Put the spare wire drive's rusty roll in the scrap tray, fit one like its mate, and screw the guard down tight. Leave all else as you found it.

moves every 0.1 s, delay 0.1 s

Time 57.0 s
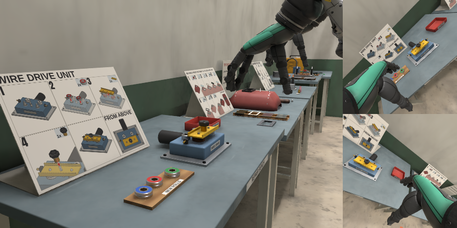C512 R592511494500600500420500561096t515488623i521606624m504606625r487607622l472604602e667496536 L549521412500600500580500439096t515512623i521394624m504394625r487393622l472396602e602533351

hold
B502501500
B508503501
B516506502
B524508502
B530511502
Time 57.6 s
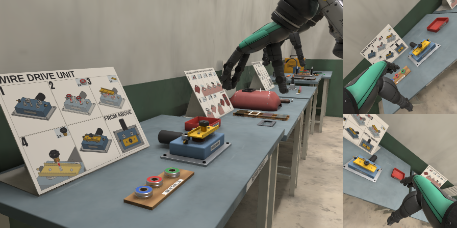C512 R588510495500600500420500560096t515488623i521606624m504606625r487607622l472604602e664496537 L545520413500600500580500440096t515512623i521394624m504394625r487393622l472396602e599533352

B535513503
L499500500 B537513504
B537513504
B535513503
B532512502
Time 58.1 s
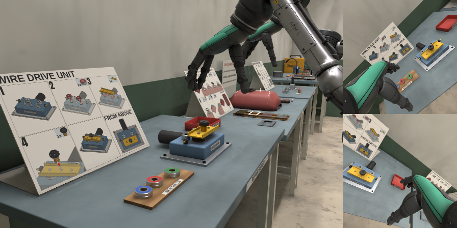C512 R568511500500600500419500559096t515488623i521606624m504606625r487607622l472604602e645496542 L526521417500600500580500441096t515512623i521394624m504394625r487393622l472396602e582533357

B527509502
B520507502
B511504501
hold
hold
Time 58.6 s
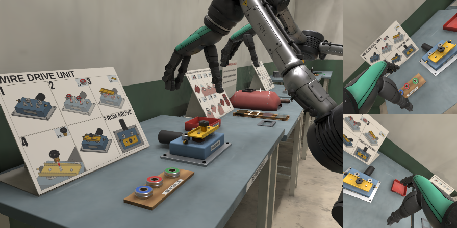C512 R556511503500600500419500559096t515488623i521606624m504606625r487607622l472604602e631496545 L514521420500600500581500441096t515512623i521394624m504394625r487393622l472396602e570533360

R503498499
hold
hold
hold
hold
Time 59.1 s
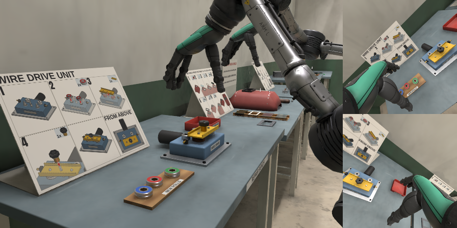C512 R557511503500600500419500559096t515488623i521606624m504606625r487607622l472604602e631496545 L515521420500600500581500441096t515512623i521394624m504394625r487393622l472396602e570533360

hold
hold
Ri501500500r500494501l500499500
Ri502500500m501500500r500467498l502482507
Rm502500500r502439474l505451500
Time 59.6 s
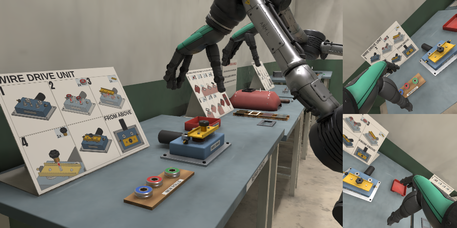C512 R557511503500600500419500559096t515488623i522605624m504606625r487602622l472603603e631496545 L515521420500600500581500441096t515512623i521394624m504394625r487393622l472396602e570533360

Rr502446453l507438474
Ri501500500r504471452l505458454
Rr502493474l503487462
Rr500499492l501500483
Rr500500495l501500494
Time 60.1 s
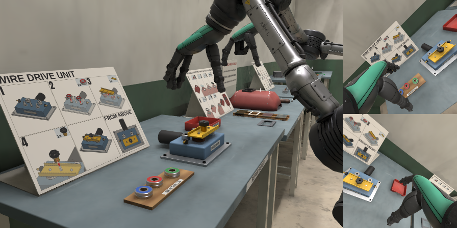C512 R557511503500600500419500559096t515488623i524605624m506606625r490539571l478539564e631496545 L515521420500600500581500441096t515512623i521394624m504394625r487393622l472396602e570533360

Rr500501496l500500496
Rl500500498 Li501500500r500507501l500501500
Rl500500499 Li502500500m501500500r500533498l502518507
Lm502500500r502561474l505549500
Li502500500r502554453l507562474
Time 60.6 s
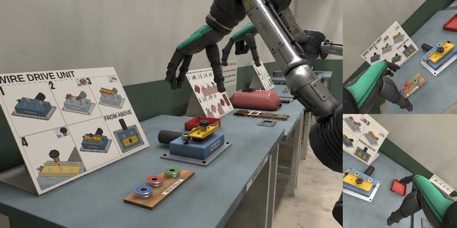C512 R557511503500600500419500559096t515488623i524605624m506606625r490540567l479539560e631496545 L515521420500600500581500441096t515512623i523395624m505394625r487417622l473407607e570533360

Lr504529453l505542454
Lr502506473l503513462
Lr500501491l501500483
Lr500500495l501500494
R502504503500499500500 L501501504500501500500t500495501i500508501m500505500l500500496
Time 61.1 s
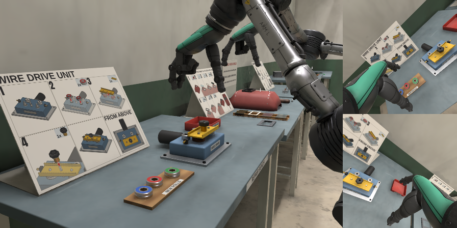C512 R557511503500600500419500559096t515488623i524605624m506606625r490540567l479539560e631496545 L515521420500600500581500441096t515512623i524395624m506394625r490460570l479461563e570533360

R505512509500498500500e512501512 L503505514500503500500t500490501i500514501m500511500e501492494
R510524519500496500500e525498523 L505510528500506500500t500489501i500514500m500512500l500500499e500485492
R516535530500493500500e537505532 L507514543500509500500t500487500i500511500m500512500e496480495
R520544536499492500500e543518534 L509517554500511500500t500488500i500512500m500512500e490479502
R522549538499491500500e546527531 L510519559501512500500t500488500i500512500m500512500e484489513
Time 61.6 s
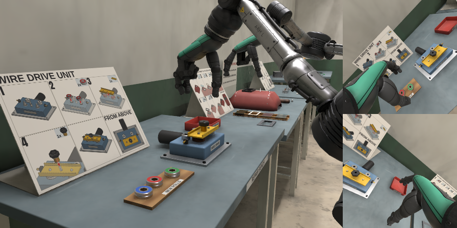C512 R562523512500600501415500552096t515488623i524605624m506606625r490540567l479539560e641497554 L517526433500600499574499433072t515497624i524413625m506409625r490460567l479461560e569528357

R521547536500491500500e544532525 L510520559501513500500t500488500i500505500m500512500e479507528
R519542531500492500500e540530518 L510521559501513501500t500496500i500504500m500505500
R515534525500494500500 L510523559502512501500t500497500m500504500
R510524517500496500500 L510526557502512500500t500501500i500501500m500501500
R506513510500498500500 L509529551501511500500t500491499i499504499m500505499r500499498l500500499
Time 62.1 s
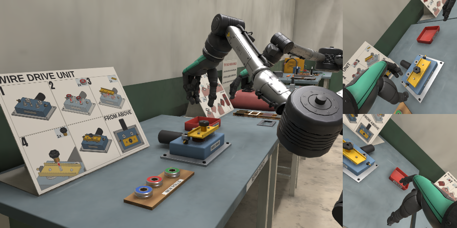C512 R571544528500600500409500540096t515488623i524605624m506606625r490540567l479539560e662511566 L522537463501600499558499419049t515486624i524423625m506422625r490460567l479461560e559531372

R503506504 L508534541501509501500t500499500i500501500m501501500r500500499l501500500
L506534528501506501500t500495500i500503500m500503500l501500500
R500499499 L503529513t500501500i500498500m500499500r500500501
L501520504t500501500i500499500m500499500
L501514500
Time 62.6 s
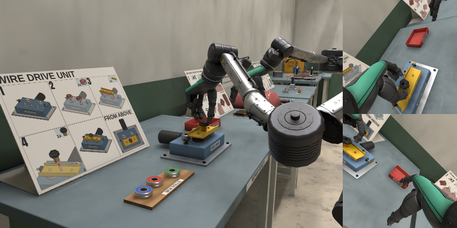C512 R572547530500600500408500540096t515488623i524605624m506606625r490540567l479539560e666512567 L525553478500600500549500413043t515482624i524424625m506424625r490460566l479461560e558540384

L501508500
L500503500
hold
hold
L500500499500499500500t500498500i500502500m500502500
L500500499500497500500t500492500i500507500m500508500
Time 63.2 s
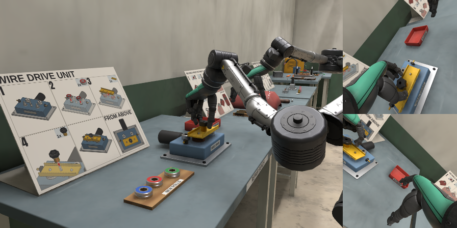C512 R572547530500600500408500540096t515488623i524605624m506606625r490540567l479539560e666512567 L525556478500600500549500413045t515483624i524424625m506423625r490460566l479461560e559541383

L500500500500494500500t500488500i500512500m500512500
L500499500500489500500t500495500i500505500m500505500
L500499500500479500500t501490498i499504499m500503499r500500499l500500499
L500499500500469500500t503473490i498510496m499510495r500500497l500500498
L500499501500458500500t506458480i498519493m499518491l500500497
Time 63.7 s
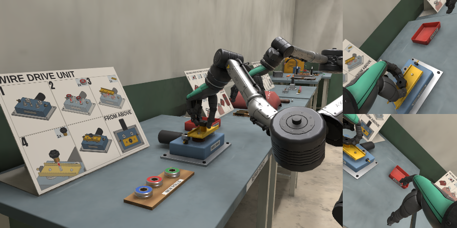C512 R572547530500600500408500540096t515488623i524605624m506606625r490540567l479539560e666512567 L525556478500600500568500427027t514475624i523433625m506433625r490460566l479461559e559542383

L499499501500451500500t507457478i498521492m499518491r500500497
L499498501500455501500t507456478i497524491m500521491r500500497l501500497
L499498502499464501500r500500497
L499498502499469500500t507458479i496523492m499520492r500500497l500499498e496499529
L500498503500471500500t509461481i496519493m498518492r500500497l500500498e483471516
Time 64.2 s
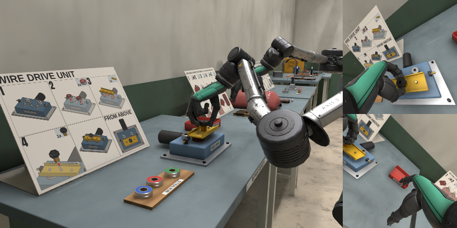C512 R572547530500600500408500540096t515488623i524605624m506606625r490540567l479539560e666512567 L525556478500600500600500491023t511473624i525435624m508434624r490460561l479461555e558546398

L500498502500472500500t510465485i496516495m499515494l500500498e472442504
L499498500500472500500t511470489i497513496m500513495r500499498l500499498e473430504
L499499500500471500500t511473491i498512496e481434511
L499499501500467499500t509476492i498512496m499511496r499499498l500499499e488438520
L499499501500459499500t508477492m500510496r499499499l500499499e495439531
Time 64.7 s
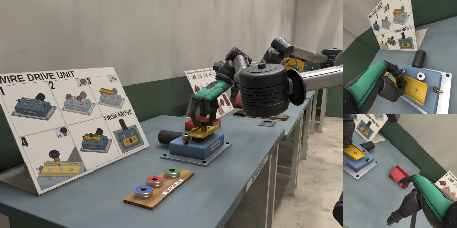C512 R573547529500600500408500540096t515488623i524605624m506606625r490540567l479539560e666512567 L525556478499600500591500541024t513473624i524434625m506434624r491459558l479459552e548521403

L498498501500454499500t507476492e501446536
L498498501500459500500t507474491i497514496m500511496r500498499e504461531
L498498501500471500500t507470489i497516495m500513495e504478522
L498498500500485500500t507469488e503489511
Le501496504
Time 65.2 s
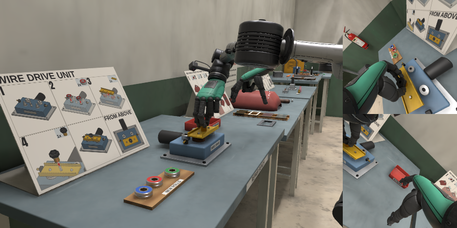C512 R573547530500600500408500540096t515488623i524605624m506606625r490540567l479539560e666512567 L525556478500600500548500588024t514472624i523433625m505434624r490457556l478458551e547498417

hold
hold
Lt504479494i499511497m500508497
L498498500500502500500t501495499i500503499m500502499e501493500
L498498500500509500500t500501500i500499500m500499500e502486497
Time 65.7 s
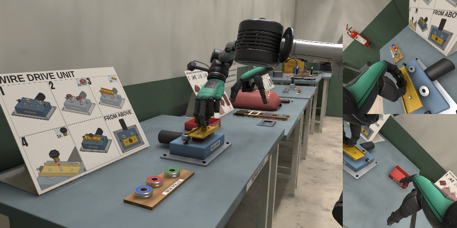C512 R572547530500600500408500540096t515488623i524605624m506606625r490540567l479539560e666512567 L525556478500600500547500588024t515473624i523434625m505435624r490457556l478458551e548498418

L499498501500518500500t500501500i500498500m500498500e502482492
L499499500500533499500t500501499i500498500m500498500e502479480
Re499502500 L499500500500548499500t500501500i500497500m500498500e500485466
L500499499500555500500t500506499i500493500m500494500r500501502l500501501e500494455
L501501499500557500500t500508500i500492500m501492500r500503503l500501504e500506449
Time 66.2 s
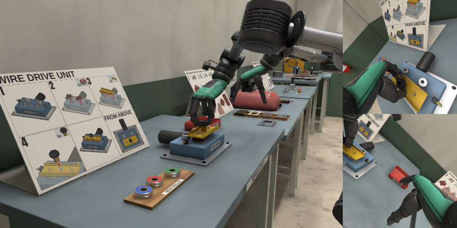C512 R572547530500600500408500540096t515488623i524605624m506606625r490540567l479539560e666511567 L525556478500600500586500550032t515477624i524430625m505431625r490457556l478458551e548489410

L500498500501557500500t500506500i500495500r500502506l500501503e504508445
L500498500501557500500r500501504l501501505e508509446
L501499499500557500500t500500501r500500503e511511449
L501499499500556500500r500500502l501501504e512513456
Re500500501 L500500500501552500500r500500502l500500502e511512467
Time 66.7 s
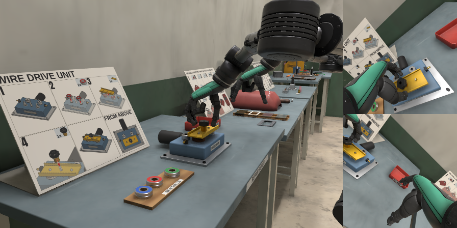C512 R572547530500600500408500540096t515488623i524605624m506606625r490540567l479539560e666512567 L525556478500600499588499452045t515484624i524424625m506424625r490460562l479460557e551493384

L499500500502548500500r500500502l500500502e508509478
L499499500501546499500r500500502l500500501
L499498500501544499500r500500502
L500499500501544499500
L500499500501544500500e494504512
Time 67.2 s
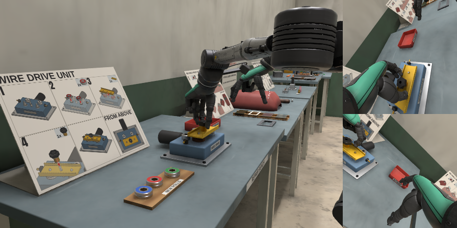C512 R572547530500600500408500540096t515488623i524605624m506606625r490540567l479539560e666511567 L525556478500600499523499403045t515483625i524424625m506424625r490460566l479461560e554497375

Re499503500 L499499501501545499500e491503520
L499499501501547499500e489505528
L500500501501552499500e487507538
L501498501500555499500e487505548
L501500500500557499500e489505554
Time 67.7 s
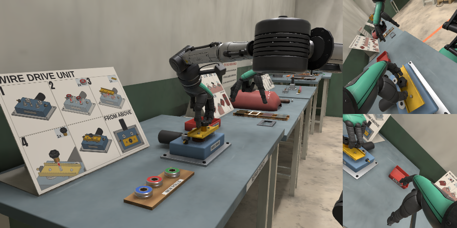C512 R572547530500600500408500540096t515488623i524605624m506606625r490540567l479539560e666512567 L525556478499600500440500420045t515483625i524424625m506424625r490460566l479461560e549500387

L500499501500557500500e493503558
L500500501499557500500e499502558
L501499500499551500500e503500552
L502500500499540500500e504500539
L501498500499526500500
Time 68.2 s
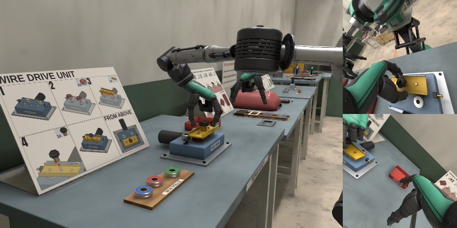C512 R572547530500600500408500540096t515488623i524605624m506606625r490540567l479539560e666512567 L525556478500600501400500504045t515483625i524424625m506424625r490460566l479461560e547502414

L500501499498512500500
hold
hold
hold
L501499500500498500500t500494499i500504500m500504500
L500499500500497500500t500488499i500510500m500510500
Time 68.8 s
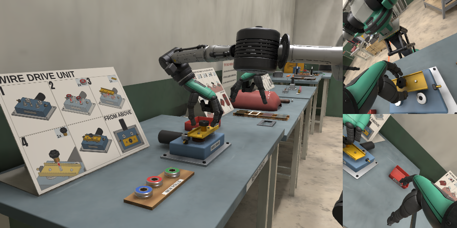C512 R572547530500600500408500540096t515488623i524605624m506606625r490540567l479539560e666512567 L525556478500600500402500520045t515483625i524424625m506424625r490460566l479461560e548502420

L500499500500494500500t500488500i500511501m500511501
L500500500500489500500t501496500i500501500m500501500
L500500499500479500500t502482495i499507498m499507497r500500498l500500498
L500500499500468501500t505465485i498516494m499516492r500500497e496499470
L500500499500456500500t506457478i497522492m499521491r500500497l501500497e498497456
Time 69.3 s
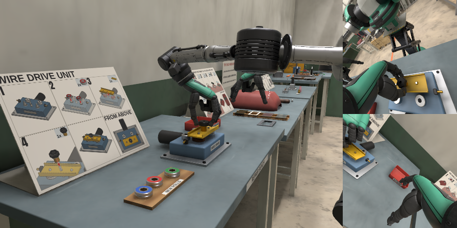C512 R572547530500600500408500540096t515488623i524605624m506606625r490540567l479539560e666512567 L525556478500600500400500507029t514474625i524431626m506431625r490460566l479461560e547502416

L501499499501446500500i497522492m500520491r500500497e500497445
L501499500501441500500t507457477i496525491m500522490r500500497l501499498e505497440
L501499500501440500500r500500497l500500498e510496442
L501499500501441500500t507460480i497523492m498521492r500500497l500500498e514494447
L501499500501443501500t506463483i498520493m498518493l500500498e515491456
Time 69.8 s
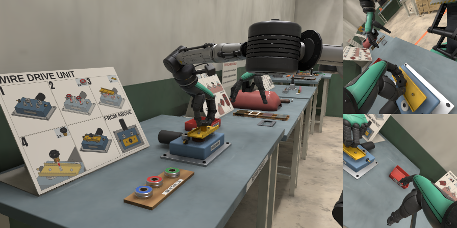C512 R572547529500600500408500540096t515488623i524605624m506606625r490540567l479539560e666512567 L525556478500600499439499421024t514471624i524432625m508433624r490460561l479460555e548500390

L500499501501448500500t506467486i497518494m498516494r500499497l500499498e513489468
L500499501501454500500t505471488i497515495m500514494l500499498e510490480
L500499501501457500500t505474490i497514496m500512495l500499498e508490488
L500499501500458500500t504475491i498513496m500511496r499499499e503494495
L500499501500457500500t504475491l500499499e498504501
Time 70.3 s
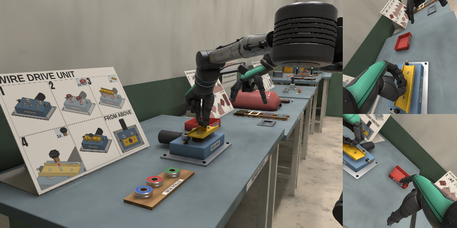C512 R572547530500600500408500540096t515488623i524605624m506606625r490540567l479539560e666512567 L525556478500600500525500403024t514472624i525433625m506433624r490459557l479459552e555495375

L500499501500455500500t505472489i497514495m499513495r500499499e494504508
L499499501500451500500
L499499501499447500500t506470489i497515496r500498499
L499499501499443501500t505468488m500513495e487487546
L498500501499440501500t505468487i498516495m500514495e488487554
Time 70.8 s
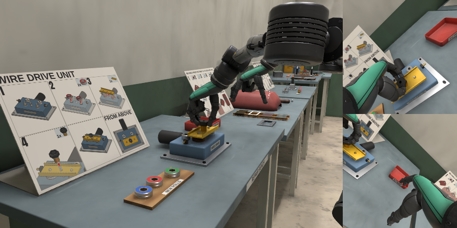C512 R572547529500600500408500540096t515488623i524605624m506606625r490540567l479539560e666512567 L525556478501600501589499454024t515472624i524433625m505434624r490458556l478458551e552495381

L498500501499439500500m500513495e491491559
L498499501498439500500t506469488i498514495m500512495e494497558
L499499501498440500500t506471489i497513496m500511496e498499556
L499500500498443500500e504491551
L499500500499454499500t506472490i498512496m500510496e506489539
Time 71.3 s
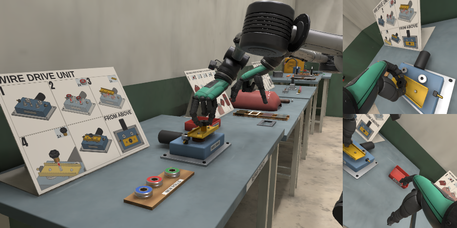C512 R573547530500600500408500540096t515488623i524605624m506606625r490540567l479539560e666512567 L525555478500600501583499556024t513473624i524434625m506434624r490457556l478458551e548491408

L499499500499468499500e506489527
L499500499499484500500e503496515
L499500500499494500500
hold
hold
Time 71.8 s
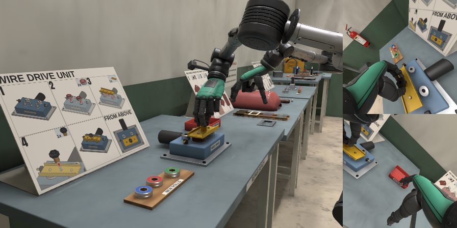C512 R573547530500600500408500540096t515488623i524605624m506606625r490540567l479539560e666512567 L525555478499600500547500588024t513472624i524434625m505434625r490457556l478458551e550487420

L499499499t505480493i498509497m500508497
L499499499499502499500t501494498i499503499m500502499
L499499499499509499500t500501500i500499500m500499500
L499499500500518499500t500501500i500499500m500498500
L499499500500533499500t500501500i500498500m500498500
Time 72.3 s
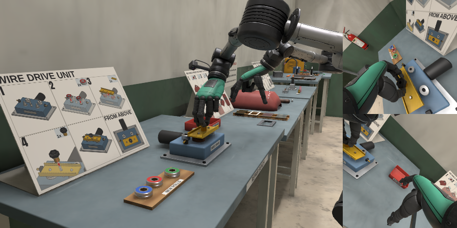C512 R572547530500600500408500540096t515488623i524605624m506606625r490540567l479539560e666512567 L525555478500600500554500584028t513475624i524433625m505433625r490457556l478458551e550487419

L500500499499548500500t500501500i500497500m500498500e499492466
L501500499500555500500t500506500i500493500m500494500r500501502l500501501e501491456
L501499499500557500500t501509500i500492501m501492501r500502504l501502503e502497450
L501500498500557500500t501507500i500495500r500503505l501502506e504506446
L500499499500557500500t501503500i500498500r500501506l500500504e507510445
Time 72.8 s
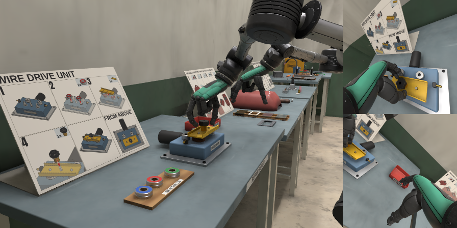C512 R572547530500600500408500540096t515488623i524605624m506606625r490540567l479539560e666512567 L525555478500600500599500511043t514483624i524425625m506425625r490458559l479460553e550484401

L501501499500557500500t501499500l500500502e509516449
L500498500500556500500i500499500r500499503l500500502e510516455
L500499499500552500500r500500502e509515467
L500500499501547500500r500500502l500500502e506512479
L499501499501544499500
